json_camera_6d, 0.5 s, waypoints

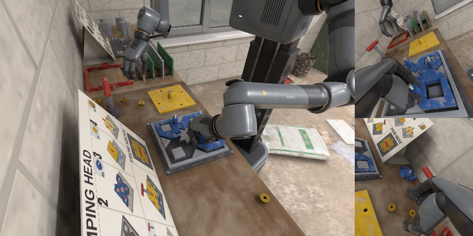R -163 -184 823, -2 75 66, -55 55 -63, 44, tips 17 17 123, 26 77 124, 6 77 124, -15 77 121. L 87 67 651, 2 64 77, 66 57 -49, 13, tips 17 -32 123, 25 -62 125, 6 -61 124, -13 -55 121. Camera 1324, 2 -75 -66
{"right": {"position": [-0.163, -0.184, 0.823], "rotation": [0.834, 0.377, -0.403, -0.552, 0.545, -0.631], "gripper": 0.044, "thumb": [0.017, 0.017, 0.123], "index": [0.026, 0.077, 0.124], "middle": [0.006, 0.077, 0.124], "ring": [-0.015, 0.077, 0.121]}, "left": {"position": [0.087, 0.067, 0.651], "rotation": [0.748, -0.518, 0.415, 0.663, 0.566, -0.490], "gripper": 0.013, "thumb": [0.017, -0.032, 0.123], "index": [0.025, -0.062, 0.125], "middle": [0.006, -0.061, 0.124], "ring": [-0.013, -0.055, 0.121]}}

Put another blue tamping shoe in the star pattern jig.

{"right": {"position": [-0.163, -0.185, 0.823], "rotation": [0.834, 0.377, -0.403, -0.552, 0.545, -0.631], "gripper": 0.044, "thumb": [0.017, 0.016, 0.124], "index": [0.026, 0.077, 0.124], "middle": [0.006, 0.077, 0.124], "ring": [-0.016, 0.077, 0.121]}, "left": {"position": [0.087, 0.076, 0.660], "rotation": [0.743, -0.535, 0.401, 0.667, 0.541, -0.512], "gripper": 0.000, "thumb": [0.021, -0.057, 0.114], "index": [0.023, -0.043, 0.118], "middle": [0.006, -0.053, 0.121], "ring": [-0.014, -0.054, 0.121]}}
